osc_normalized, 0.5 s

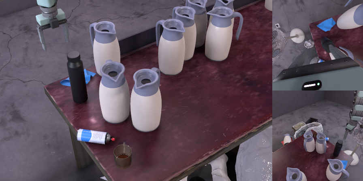R 500 460 349, 0 0 -100, 100 -2 0, 93. Base. Camera 84 -887 1291, 39 63 -67, 85 -53 -2

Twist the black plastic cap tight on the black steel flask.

[-0.079, 0.037, 0.016, 0.000, 0.000, 0.000, -0.70, 0.000, 0.000, 0.000]
